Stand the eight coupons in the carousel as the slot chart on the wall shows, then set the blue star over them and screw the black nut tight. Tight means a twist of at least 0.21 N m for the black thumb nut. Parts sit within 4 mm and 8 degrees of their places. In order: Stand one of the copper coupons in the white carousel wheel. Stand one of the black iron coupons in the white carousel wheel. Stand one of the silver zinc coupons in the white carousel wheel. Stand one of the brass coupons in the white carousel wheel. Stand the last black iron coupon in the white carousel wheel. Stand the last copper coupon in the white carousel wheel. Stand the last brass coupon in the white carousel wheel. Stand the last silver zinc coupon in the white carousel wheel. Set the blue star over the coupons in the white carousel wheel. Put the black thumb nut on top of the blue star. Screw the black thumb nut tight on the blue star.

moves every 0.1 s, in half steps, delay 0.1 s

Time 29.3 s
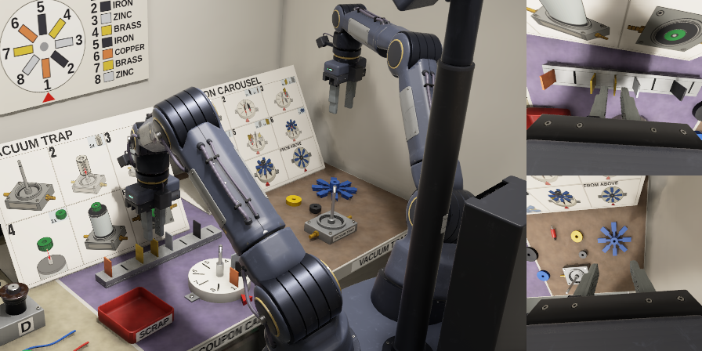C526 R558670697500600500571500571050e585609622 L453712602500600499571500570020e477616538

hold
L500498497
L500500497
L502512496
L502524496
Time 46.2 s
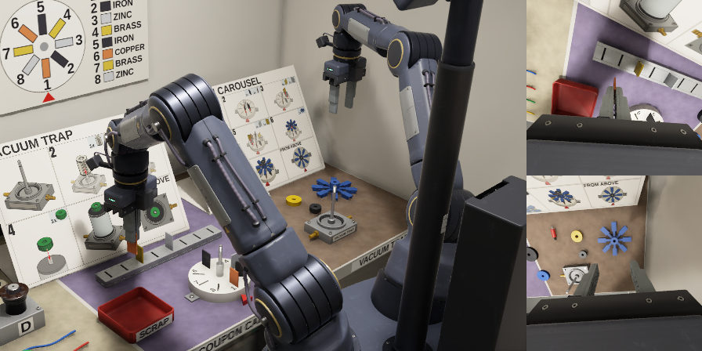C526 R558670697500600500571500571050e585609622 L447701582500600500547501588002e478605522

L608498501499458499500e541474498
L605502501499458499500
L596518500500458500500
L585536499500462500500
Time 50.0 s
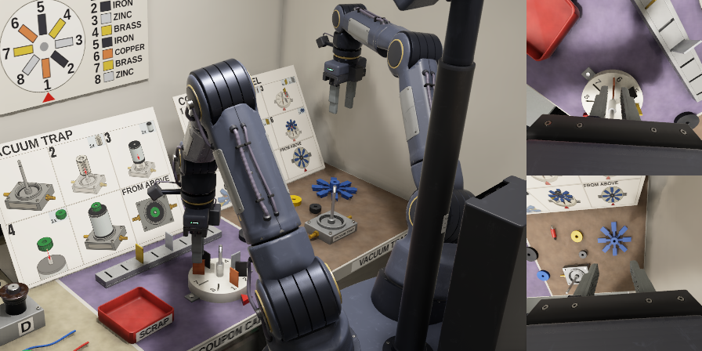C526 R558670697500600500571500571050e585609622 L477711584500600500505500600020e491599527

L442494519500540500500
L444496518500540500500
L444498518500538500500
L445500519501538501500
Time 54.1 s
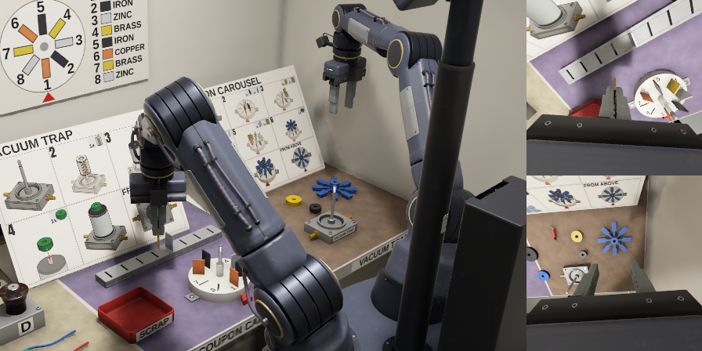C526 R558670697500600500571500571050e585609622 L458701588499600499599501517002e476606522

L543498476501540499500
L541498474500540500500
L543498473500540500500
L541498474500540500500
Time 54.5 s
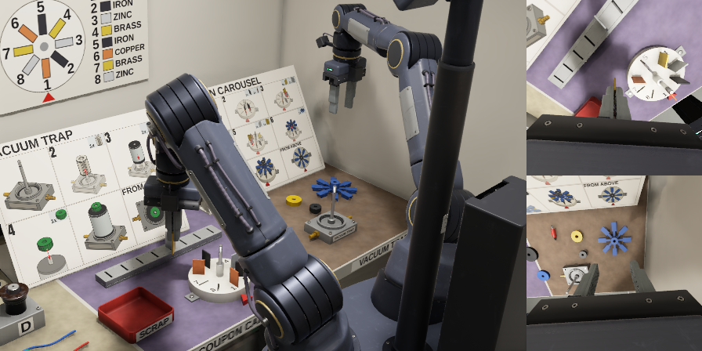C526 R558670697500600500571500571050e585609622 L466701584499600500599501487002e477603517

L541500474499542499500
L541502474499542499500
L541508474500540500500
L540514475500540500500
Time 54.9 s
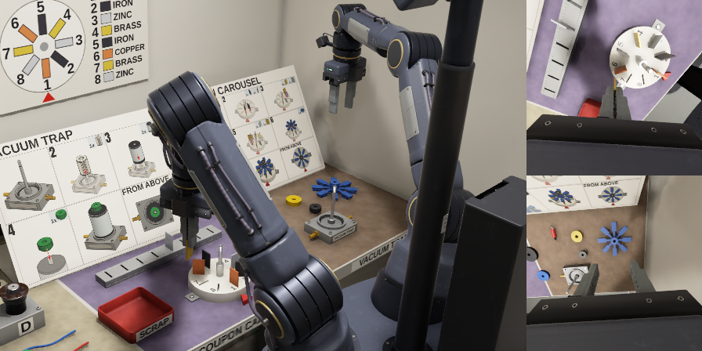C526 R558670697500600500571500571050e584609622 L475702579500600499591500459002e479601513

L532524479501540499500
L525534483501540499500e484512503
L515540490500532500500e481518512
L506538495500522500500
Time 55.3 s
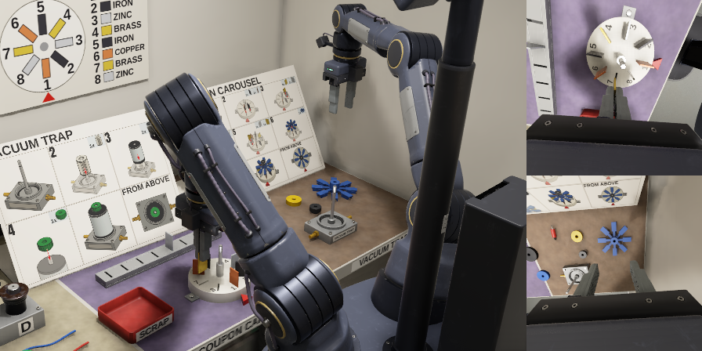C526 R558670697500600500571500571050e584609622 L481708575500600500575500434002e478601512

L503526497500512500500
hold
hold
hold
L500500497
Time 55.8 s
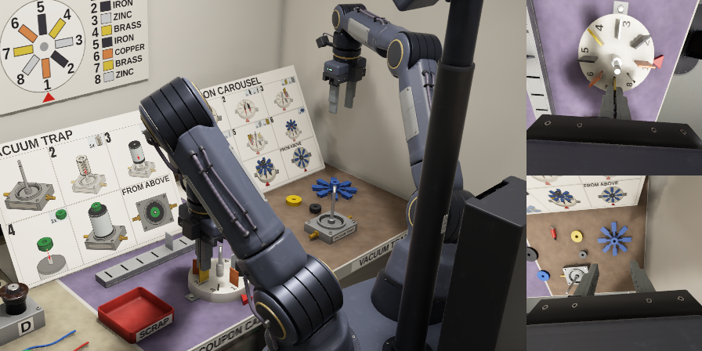C526 R558670697500600500571500571050e584609622 L482712575500600500571500429002e476604514

L499502499
L499506499
L499508499
L500510497
L500508497
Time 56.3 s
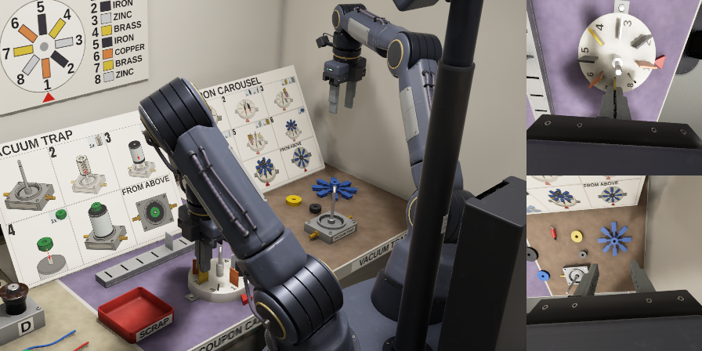C526 R558670697500600500571500571050e584609622 L481713575500600500571500429002e475604515

L500508497
L500508497
L500510497
L500510497
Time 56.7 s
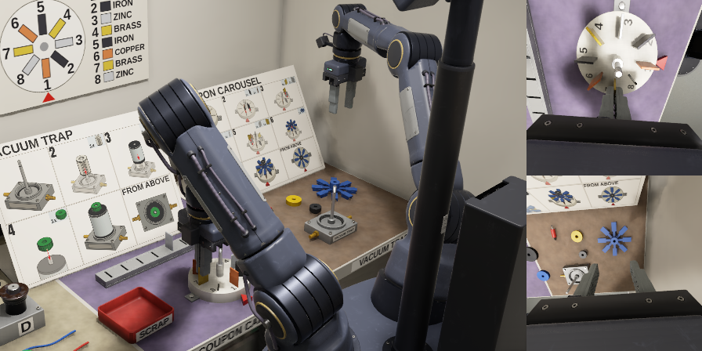C526 R558670697500600500571500571050e584609622 L481715575500600500571500429002e475605516

L500506497
L500502497
L500502497500500500518
hold
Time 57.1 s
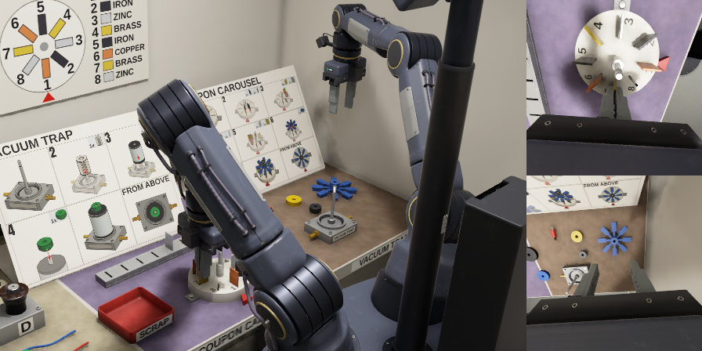C526 R558670697500600500571500571050e584609622 L481717575500600500571500429002e474606517

hold
hold
hold
hold
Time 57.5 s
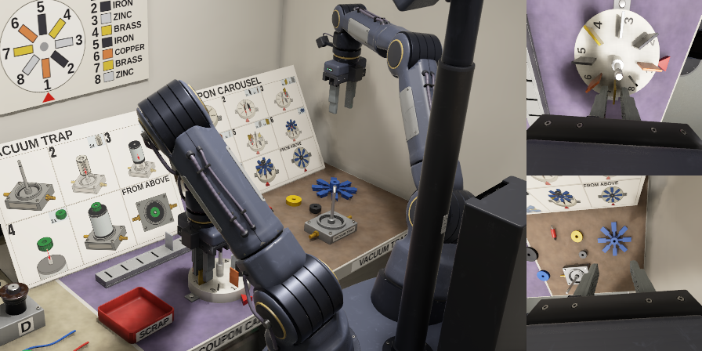C526 R558670697500600500571500571050e584609622 L481717575500600500571500429020e474606517

hold
hold
hold
L500476500
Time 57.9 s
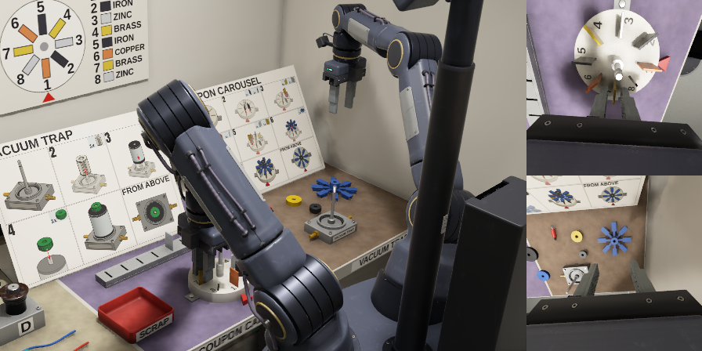C526 R558670697500600500571500571050e584609622 L481717575500600500571500429020e474606517

L497456503501496501500
L491458514501484501500
L486478523500470500500
L483490529499462499500
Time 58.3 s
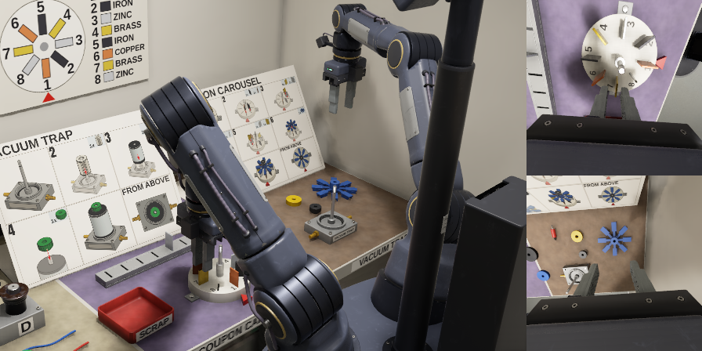C526 R558670697500600500571500571050e584609622 L481711576499600500574501433020e476603515

L480494529500458500500
L481496530500458500500
L481498527500458500500
L481498527500458500500
